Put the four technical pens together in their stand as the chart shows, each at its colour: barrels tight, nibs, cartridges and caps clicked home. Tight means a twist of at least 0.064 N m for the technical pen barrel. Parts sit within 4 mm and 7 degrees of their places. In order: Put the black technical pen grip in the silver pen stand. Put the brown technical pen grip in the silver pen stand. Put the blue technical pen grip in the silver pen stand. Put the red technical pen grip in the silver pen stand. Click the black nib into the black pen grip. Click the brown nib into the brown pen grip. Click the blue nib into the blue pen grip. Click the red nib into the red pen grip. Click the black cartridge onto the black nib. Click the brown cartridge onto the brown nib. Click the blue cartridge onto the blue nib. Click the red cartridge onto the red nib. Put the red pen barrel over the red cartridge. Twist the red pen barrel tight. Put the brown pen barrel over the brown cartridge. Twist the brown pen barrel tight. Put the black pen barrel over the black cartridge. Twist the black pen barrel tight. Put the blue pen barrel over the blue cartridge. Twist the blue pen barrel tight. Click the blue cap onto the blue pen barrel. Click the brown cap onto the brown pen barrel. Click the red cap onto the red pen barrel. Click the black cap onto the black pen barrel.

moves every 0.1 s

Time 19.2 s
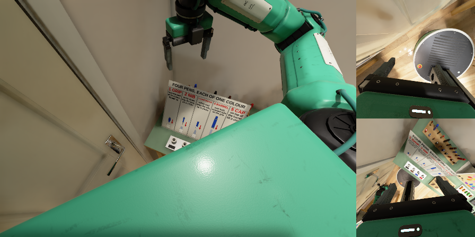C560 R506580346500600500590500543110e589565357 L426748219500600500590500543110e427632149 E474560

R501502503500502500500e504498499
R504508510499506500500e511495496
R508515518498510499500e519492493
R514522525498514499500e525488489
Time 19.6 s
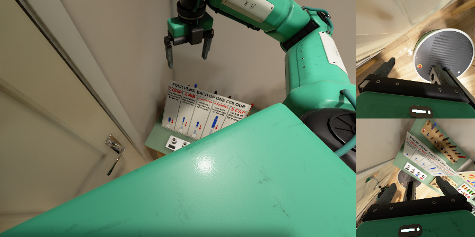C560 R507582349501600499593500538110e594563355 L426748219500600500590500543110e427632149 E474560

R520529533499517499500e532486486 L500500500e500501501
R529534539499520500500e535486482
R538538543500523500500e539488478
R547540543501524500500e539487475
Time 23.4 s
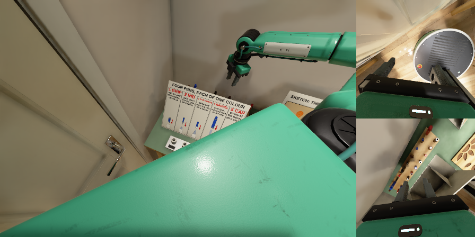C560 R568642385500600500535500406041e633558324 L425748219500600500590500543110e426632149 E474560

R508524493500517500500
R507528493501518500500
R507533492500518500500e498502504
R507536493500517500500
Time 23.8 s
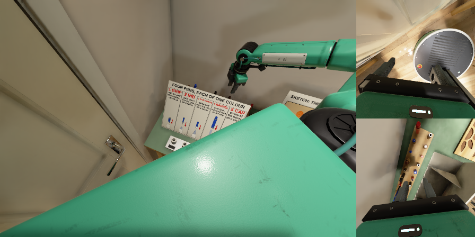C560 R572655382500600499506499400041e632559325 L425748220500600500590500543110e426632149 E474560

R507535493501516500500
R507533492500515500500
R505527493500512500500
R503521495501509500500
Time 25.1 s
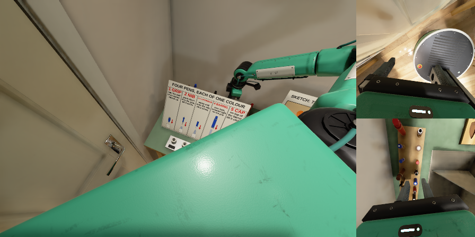C560 R575675379500600499483499402033e629563329 L425748219500600500590500543110e426632149 E474560

R498515498501487500500
R498519497501485500500
R499522497500486500500
R499524497500491500500
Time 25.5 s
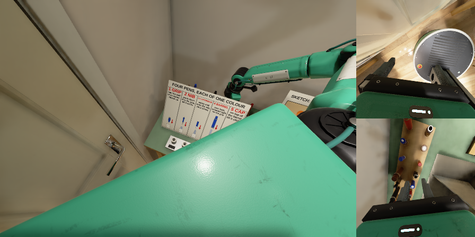C560 R575683379500600499502499400033e626566332 L425748220500600500590500543110e426632149 E474560

R498523498500495500500
R498517498
R499510499e493503506
R500504499
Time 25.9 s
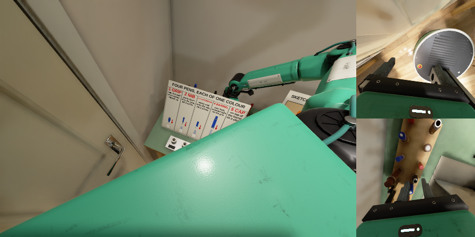C560 R574691378500600499507499400033e622570334 L425748219500600500590500543110e426632149 E474560

hold
L500500499
hold
R499499499
R499503499
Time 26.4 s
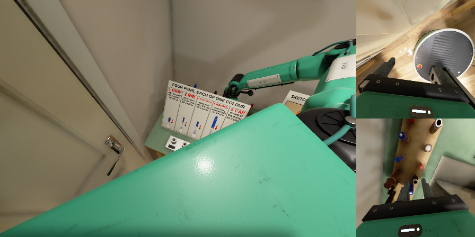C560 R574692378500600499507499400033e622570335 L425748219500600500590500543110e426632149 E474560

R499507500
R500509500
R500509500
R500507499
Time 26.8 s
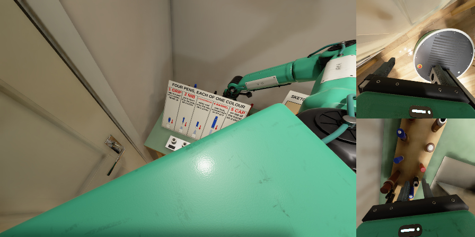C560 R574696379500600499507499400033e620572336 L425748219500600500590500543110e426632149 E474560

R500504499
hold
R500500499
R500499499501500500468
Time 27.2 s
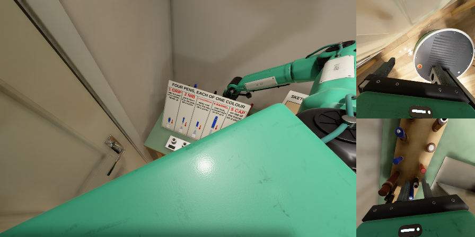C560 R575697379500600499507499400033e619573337 L425748219500600500590500543110e426632149 E474560

hold
R500498499500500500500
hold
R499499499
hold
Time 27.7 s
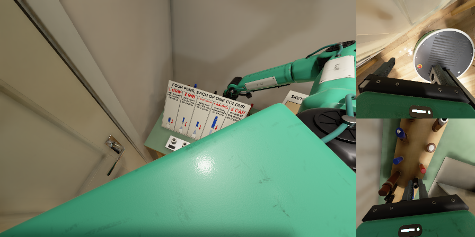C560 R575697379500600500507500400016e619573336 L425748219500600500590500543110e426632149 E474560

hold
hold
R500493499
R500487500
R500480500
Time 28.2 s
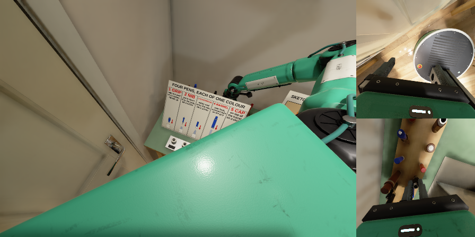C560 R575696379500600500507500400016e620572336 L425748219500600500590500543110e426632149 E474560

R500473499
R499466500
R497461500
R494455502
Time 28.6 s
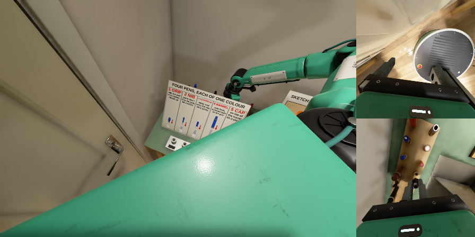C560 R574682379500600500507500400016e626566331 L425748219500600500590500543110e426632149 E474560

R493450504
R492448504
R492447504
R491447502
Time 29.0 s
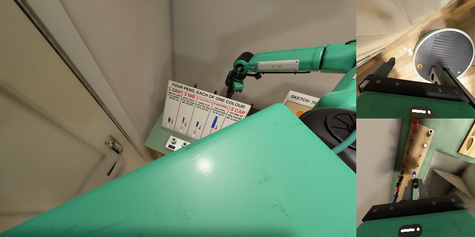C560 R571661382500600500507500400016e631561326 L425748219500600500590500543110e426632149 E474560

R490446500
R485447497e504489496
R480450494500499500500
R473456490
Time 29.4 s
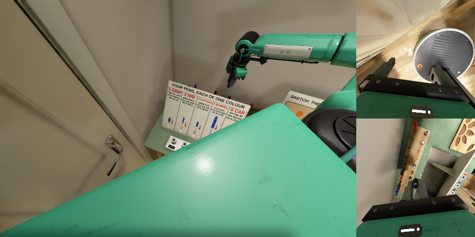C560 R565640381500600500507500400016e633557324 L425749219500600500590500543110e426632149 E474560

R468462485
R462469480
R458476477500499500500e486494518 Le500501500
R456485474499498500500
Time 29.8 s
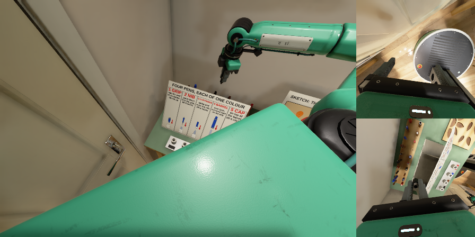C560 R550626374500600500508500400016e629555328 L425749219500600500590500543110e426633149 E474560

R454490472
R455497469500499500500
R457501468500499500500
R458506468e472500526
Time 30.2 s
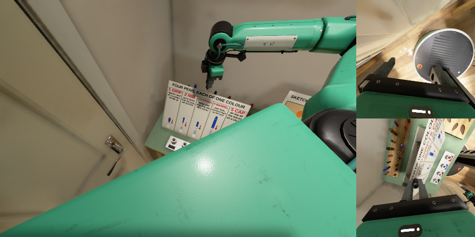C560 R532625362501600500510500400016e620554338 L425748219500600500590500543110e427632149 E474560

R460510468500499500500e468500526
R461514468500498500500e466504525
R462518467e464508524
R463522467500499501500e460511523
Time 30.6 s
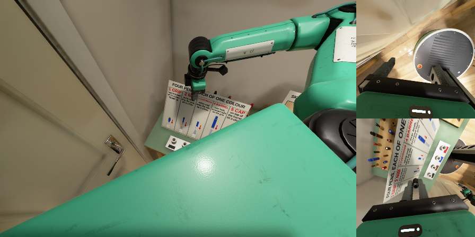C560 R515630349501600500512499401016e605556349 L425748219500600500590500543110e427632149 E474560

R465526468
R469531470
R473535472500499500500
R478539476
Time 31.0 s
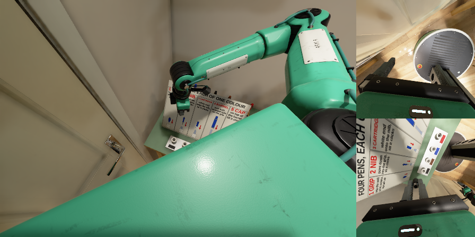C560 R502643337501600500513500401016e589563357 L425748219500600500590500543110e427632149 E474560

R483541479
R487540482e477525503
R491537485e481522501
R493533487e485521499
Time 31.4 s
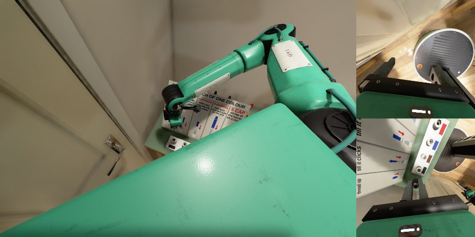C560 R496661330501600500513499401016e578575359 L425748219500600500590500543110e427632149 E474560

R495529489e488519498
R496523492e490515499
R496518493
R497513495
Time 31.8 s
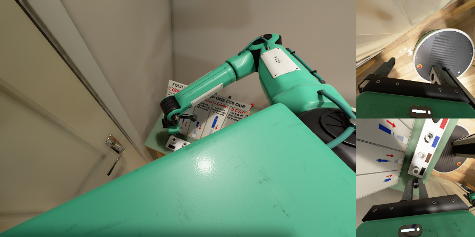C560 R493671326501600500513500401016e573581358 L426748219500600500590500543110e427632149 E474560

R497509496
hold
R500501499
hold
hold
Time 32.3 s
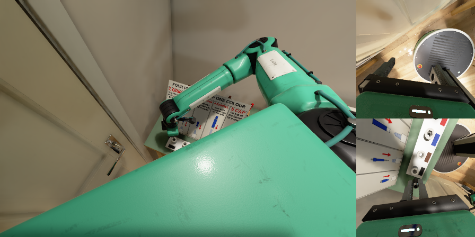C560 R493673325501600500513500401016e572583358 L426748219500600500590500543110e427632149 E474560

hold
hold
hold
R501500500
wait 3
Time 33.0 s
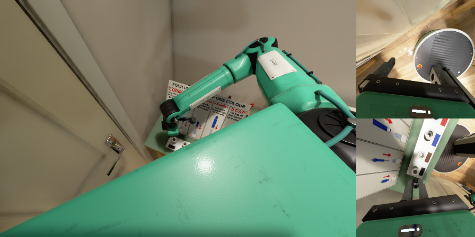C560 R493674326501600500513500401016e572583358 L425748219500600500590500543110e427632149 E474560

R502505500
R504511501500501501500
R505518501
R505521500500501500500
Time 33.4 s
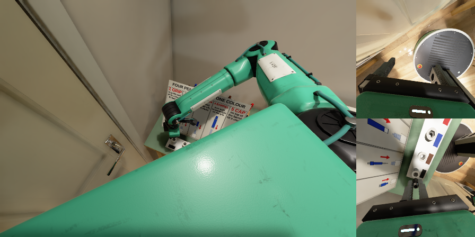C560 R494678326500600499512499401016e573585357 L426748219500600500590500543110e427632149 E474560

R503520500
R501515500
R501510500
R501506499
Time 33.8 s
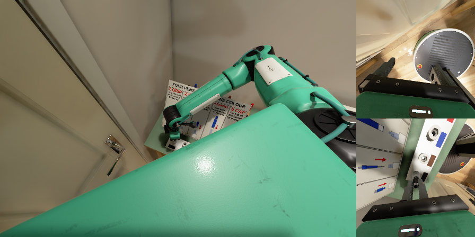C560 R495686326500600499512499401016e572589356 L426748219500600500590500543110e427632149 E474560

R501502499
hold
R501499499
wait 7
R500500499
R499502499
